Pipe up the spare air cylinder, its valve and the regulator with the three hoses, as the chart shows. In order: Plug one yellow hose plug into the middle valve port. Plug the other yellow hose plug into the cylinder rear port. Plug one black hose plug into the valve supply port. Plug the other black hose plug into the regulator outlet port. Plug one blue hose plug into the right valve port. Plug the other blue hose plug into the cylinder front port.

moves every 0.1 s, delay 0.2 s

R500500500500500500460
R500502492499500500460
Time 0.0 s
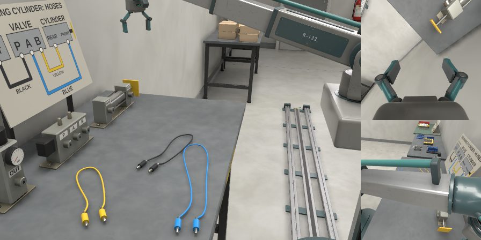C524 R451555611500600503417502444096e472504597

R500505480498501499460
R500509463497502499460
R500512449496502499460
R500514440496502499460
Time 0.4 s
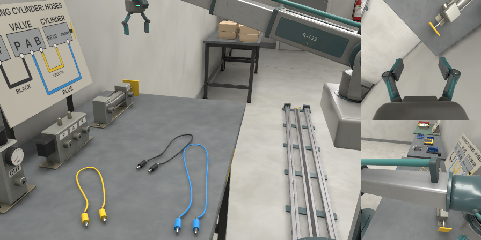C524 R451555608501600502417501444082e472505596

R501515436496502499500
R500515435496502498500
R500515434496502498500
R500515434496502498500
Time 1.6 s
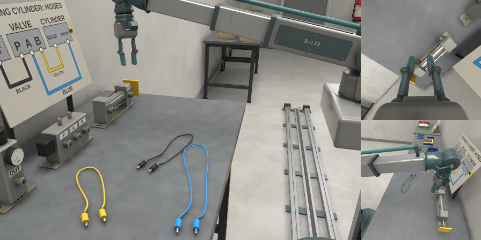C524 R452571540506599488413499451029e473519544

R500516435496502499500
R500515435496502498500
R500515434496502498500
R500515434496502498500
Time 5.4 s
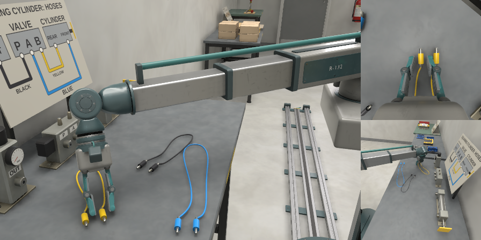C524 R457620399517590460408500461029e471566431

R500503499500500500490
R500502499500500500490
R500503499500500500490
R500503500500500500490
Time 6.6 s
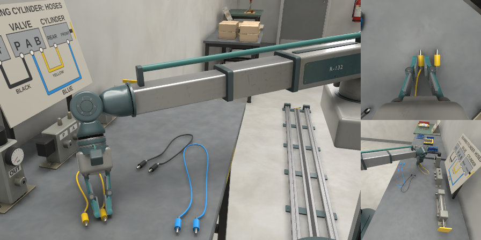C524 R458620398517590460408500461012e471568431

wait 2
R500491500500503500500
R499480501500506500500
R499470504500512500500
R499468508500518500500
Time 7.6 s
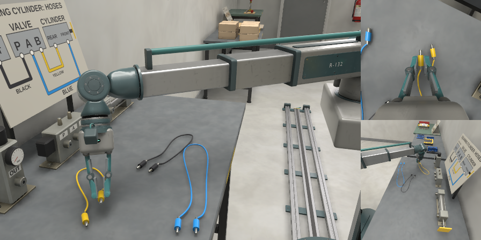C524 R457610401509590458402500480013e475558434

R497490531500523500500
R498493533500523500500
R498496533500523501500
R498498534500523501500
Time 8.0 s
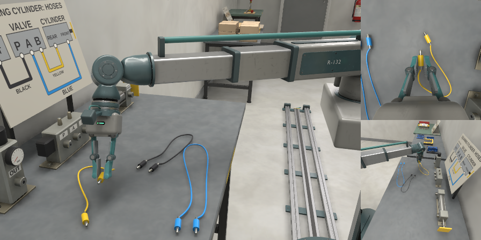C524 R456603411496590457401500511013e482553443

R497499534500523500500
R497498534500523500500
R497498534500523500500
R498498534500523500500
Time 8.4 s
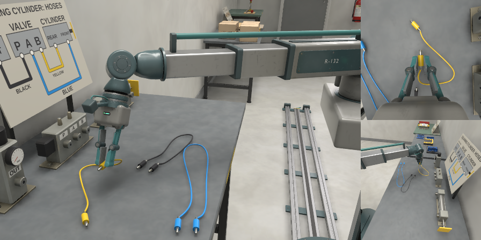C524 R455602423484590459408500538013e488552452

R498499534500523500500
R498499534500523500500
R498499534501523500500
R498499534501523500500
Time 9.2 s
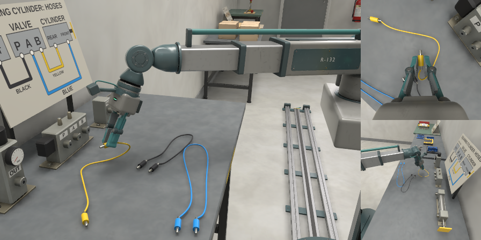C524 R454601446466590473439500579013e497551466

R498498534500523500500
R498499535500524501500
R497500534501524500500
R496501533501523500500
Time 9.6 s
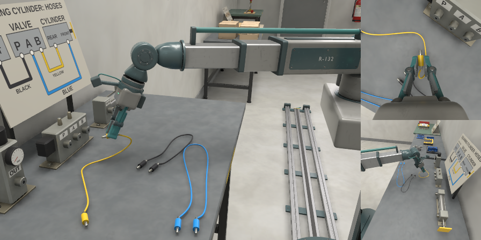C524 R453601459459590485467501594013e500550472

R492504532501523500500
R488507531500523500500
R483511527500523500500
R480514521500522500500
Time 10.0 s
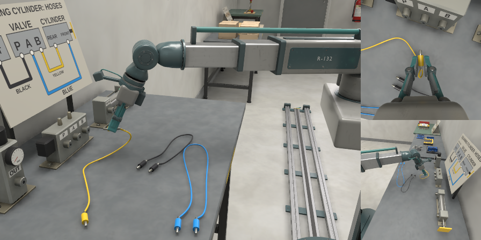C524 R451601471456590498495500600013e501551476

R478516515500519500500
R479515510500515500500
R485511506
R493506502501504500500
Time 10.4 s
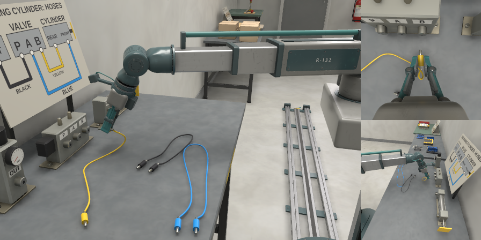C524 R445606477457590507518500598013e494555477

hold
hold
hold
hold
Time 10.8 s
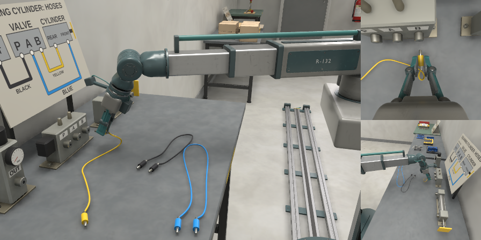C524 R441608479458590511525500597013e490557476

hold
R496499500
R492499501
R490499502
R490499502
R491499502
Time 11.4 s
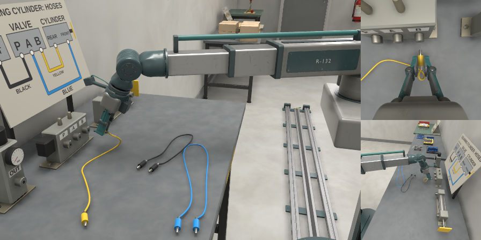C524 R440608479458590511525500597013e489557476

R492500502
R492500502
R492500502500500501500
R491500502
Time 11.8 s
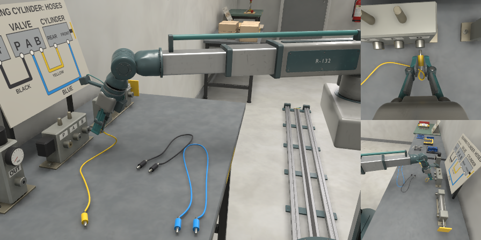C524 R437608480458590511525500597013e485557477

R489499503500500502500
R487499504500500503500
R486499504
R487499504501500503500
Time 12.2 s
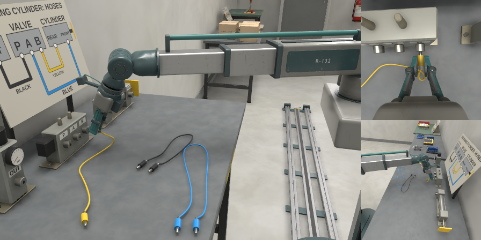C524 R434608480458590511525500597013e483557477

hold
hold
hold
R497500501500500501500
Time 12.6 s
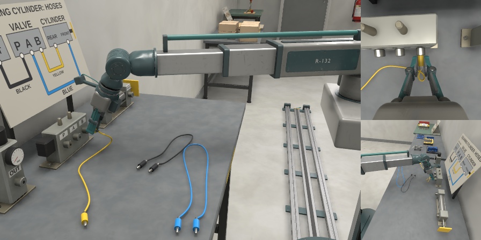C524 R433608480457590511525500597013e482557478

R501500500500500500500
R502500500
hold
hold
R502500500500500499515
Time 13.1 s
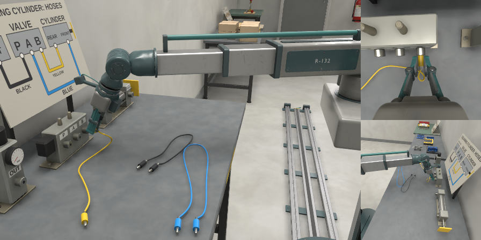C524 R433608480457590511525500597013e482557478

hold
hold
hold
hold
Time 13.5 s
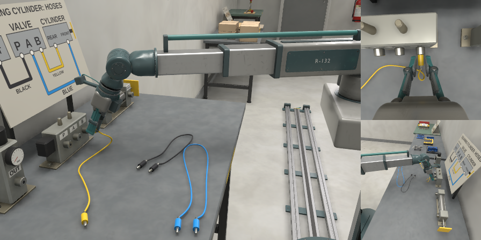C524 R433608480457590511525500597025e482557478

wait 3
R505489499500499500500
R510479497500496500500
R514472494500489500500
R514472490500483500500
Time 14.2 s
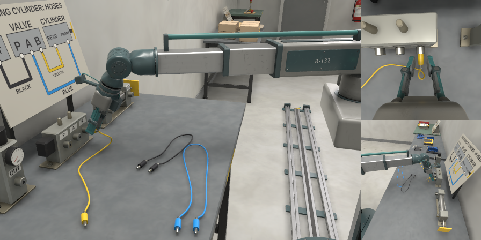C524 R434606480457590511524500597028e482556478

R513475485500479500500
R511479479500477500500
R509485473500477500500
R507492469500477500500
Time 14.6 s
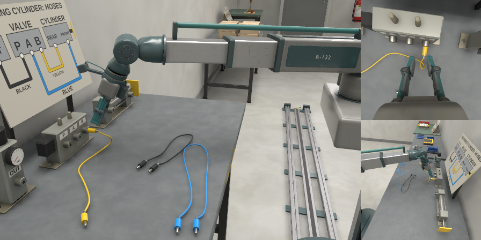C524 R439597476456590502504500600028e488548479

R505498467500477500500
R503502466500477500500
R502504466499477500500
R501505467499477500500
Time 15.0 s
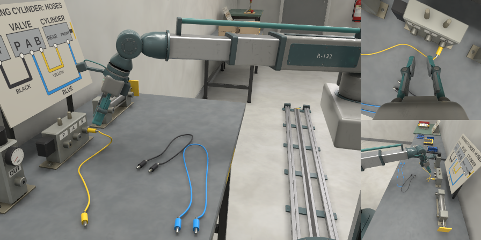C524 R441594466457590490477499597028e490545476

R501504467500477500500
R502504466500476500500
R502504466500476500500
R502505466500477500500
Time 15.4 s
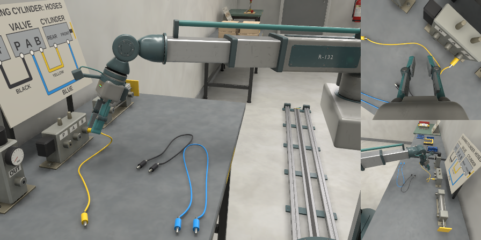C524 R442596454462590479451500587028e488546471

R502505467500477500500
R502505466500477499500
R502504466499477499500
R502504466499477500500
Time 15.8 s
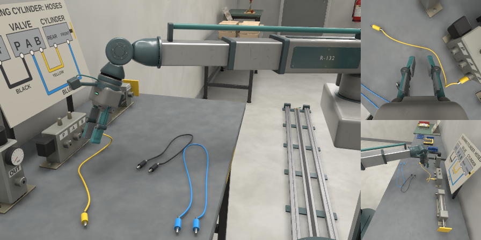C524 R443597444468590470431499572028e485547466

R502504467499477500500
R502505467500477500500
R502505467500477500500
R502505467500477500500
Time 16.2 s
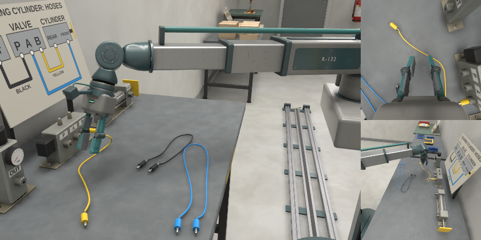C524 R443599430479590461412500547028e480549459

R502504467500477500500
R502504467500477500500
R502505467500477500500
R502505467500477500500
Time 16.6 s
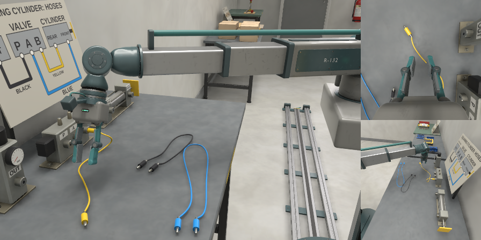C524 R444600419491590457402500520028e474550451

R502506468500477499500
R503509469500477499500
R502514476500477500500
R501518483500478500500
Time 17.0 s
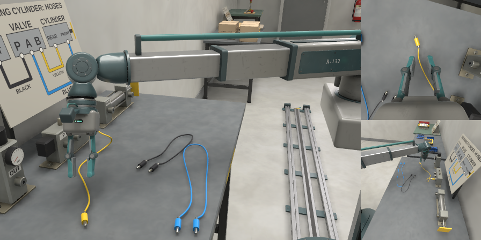C524 R445602407503590457400500492028e468551441

R501514491500485500500
R501508496
hold
hold
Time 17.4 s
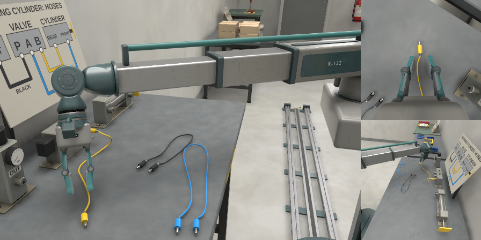C524 R446608401513590459405500470028e462556434

hold
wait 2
R501507496500499500500
R502514492
R504521489
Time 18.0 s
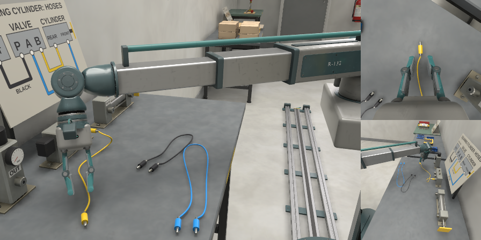C524 R446608401513590459405500469028e462556434

R504523488500499500500
R504522489
R503520491
R502515493
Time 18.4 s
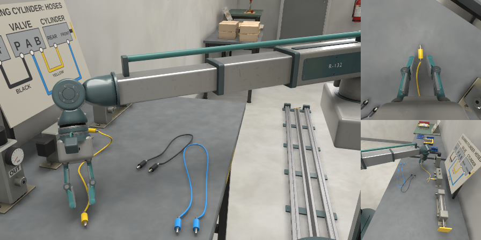C524 R447615398514590459405500468028e462562431

R502511495
hold
R501503498
hold
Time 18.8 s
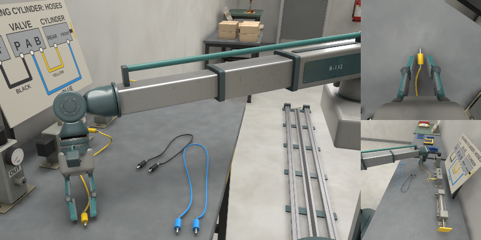C524 R448620396514590459405500468028e463567428

R500501500500500500472
hold
hold
hold
hold
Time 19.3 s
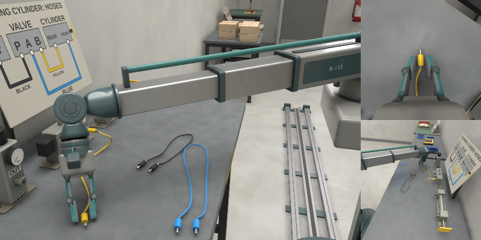C524 R448620395514590459405500468021e463568428

hold
hold
hold
R500487500500503500500
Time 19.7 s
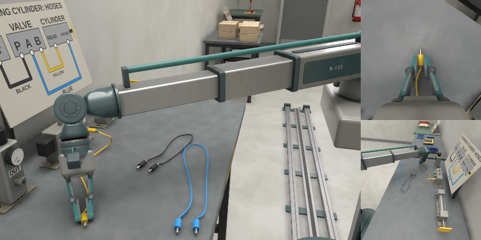C524 R448620395514590459405500468013e463568428

R500473502500506500500
R501461510500512500500
R503458520500518500500
R504465532499522500500
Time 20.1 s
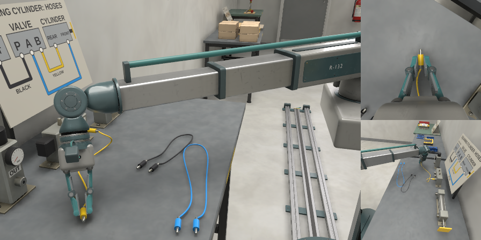C524 R448615396512590459404500472012e464564428

R505474542499524500500
R506486549500524500500
R506493552500524500500
R507497552500524500500
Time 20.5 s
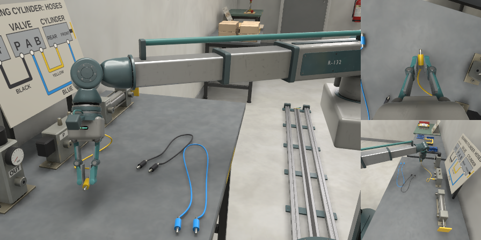C524 R449604407501590456400500498012e471553438

R507498553500524500500
R507499553500524500500
R507499553500524500500
R506499554501524500500
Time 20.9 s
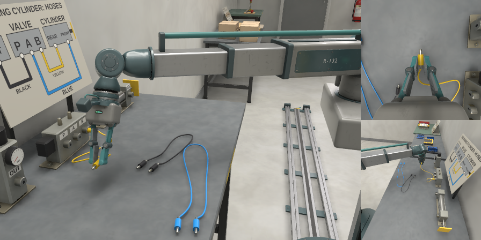C524 R451602425489590458404500527012e481552454

R507499553501523500500
R507499554501524500500
R507499553500524500500
R507499554500524500500
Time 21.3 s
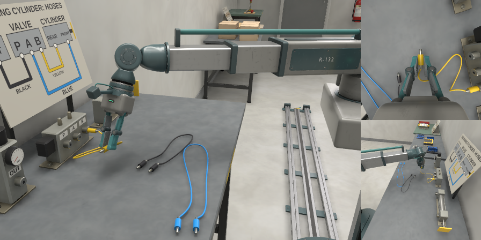C524 R454602444477590463415500553012e490551469

R507499554500524500500
R507499554501524500500
R507499554501524500500
R507499553501523500500
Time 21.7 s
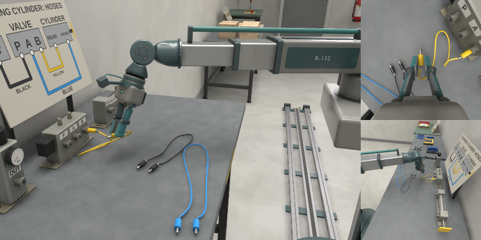C524 R456601463467590471434501575012e498551481

R507499553500523500500
R507499554500524500500
R507499554500524500500
R508499554501524500500
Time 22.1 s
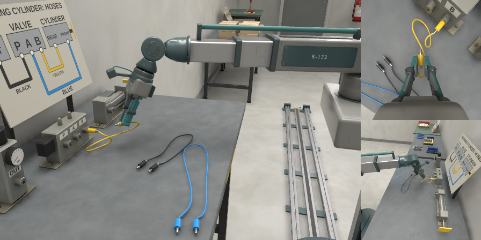C524 R458601482461590481458500591012e505551492

R507499553501524500500
R506500554501524500500
R502502553500524500500
R493509549500524500500
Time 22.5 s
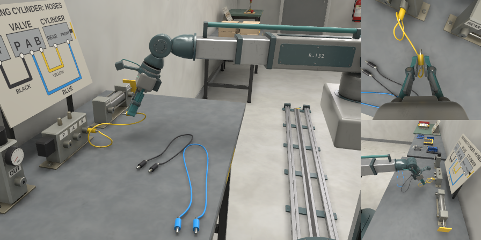C524 R461601501457590493486500599012e510551503

R483516543500523500500
R476520530501520500500
R476519519501515500500
R483513508501509500500
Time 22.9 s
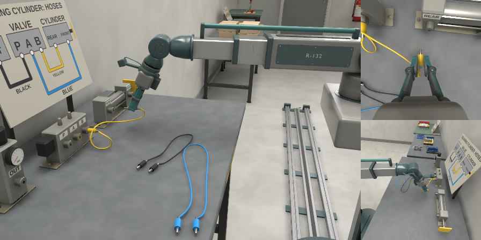C524 R459603516457590504511501599012e508553512

hold
hold
hold
hold
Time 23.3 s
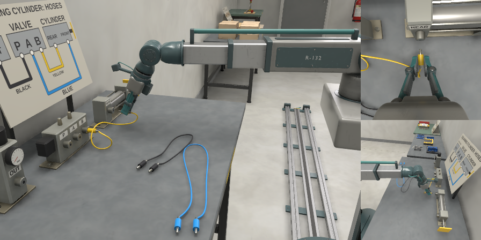C524 R452609521458590511525500597012e501557512

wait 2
R496499502
R492498503
R489498503
R489499503
R490500502
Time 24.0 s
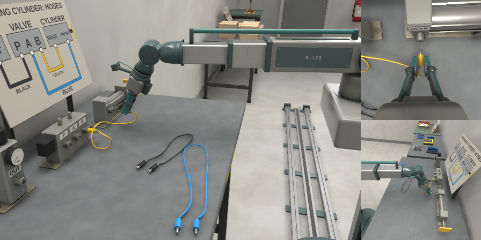C524 R451608521458590511525500597012e500557513

R491500502
R492500502
R492500502
R491500503500500502500
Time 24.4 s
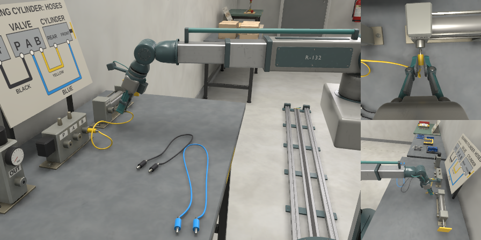C524 R447608522458590511525500597012e496557513

R489499503
R486499504501500503500
R485499504
R485499504501500503500
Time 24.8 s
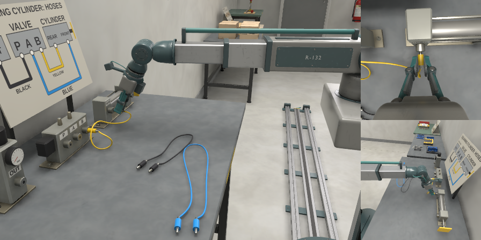C524 R445608522458590510525500597012e494557514

hold
hold
R496500501500500502500
R501500500500500501500
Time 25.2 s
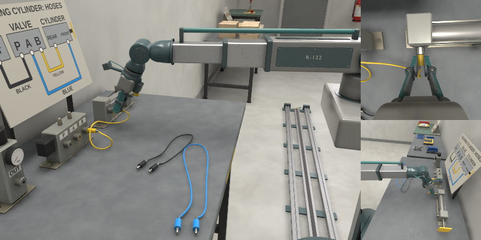C524 R444608523458590511525500597012e492557515

R502500500
hold
hold
R502499500500501499515
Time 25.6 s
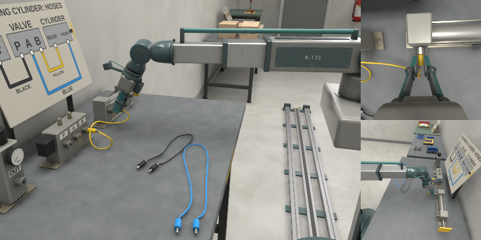C524 R444608523457590510524500597012e493557515

hold
hold
hold
hold
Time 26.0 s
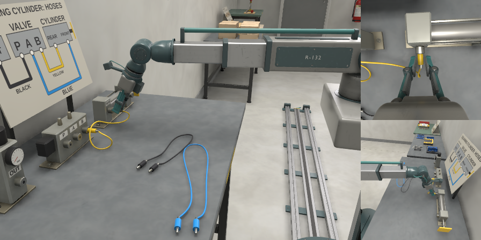C524 R444608523458590511525500597020e493557514

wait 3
R505490498500498500500
R510479496500496500500
R517469491500490500500
R520467486500484500500
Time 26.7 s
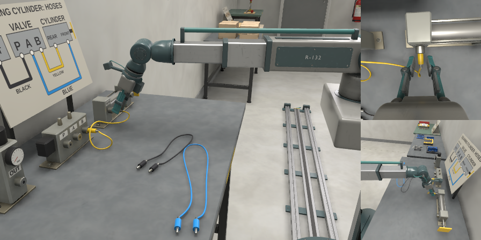C524 R445607523458590511525500597028e494556514

R521472478500479500500
R521481470500478500500
R520491463500478500500
R518500459500478500500
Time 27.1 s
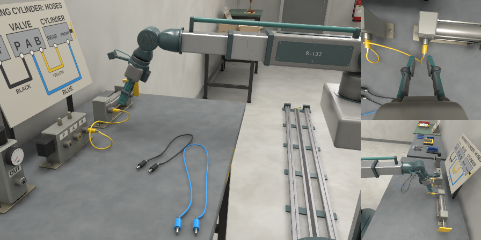C524 R451597518457590504509500600028e501547514

R517504458500478500500
R516506457500478500500
R516507457500478499500
R517507457499478499500
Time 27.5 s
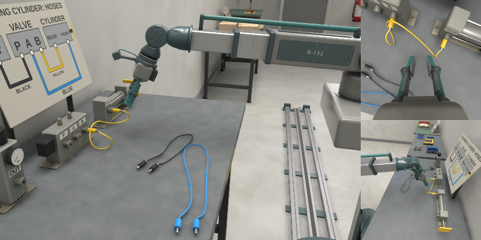C524 R458595505457590493482500598028e507546508

R517508457499478499500
R517507458500478500500
R516507458500478500500
R516507458500478500500
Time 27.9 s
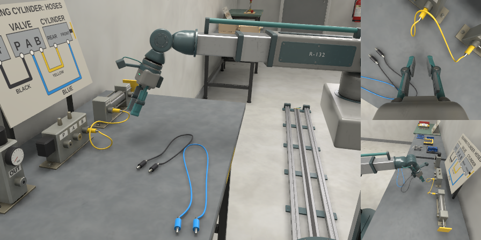C524 R464597490461590482457500590028e511548500

R516507457500478500500
R517507457500478500500
R517509458500478500500
R516511461499478499500
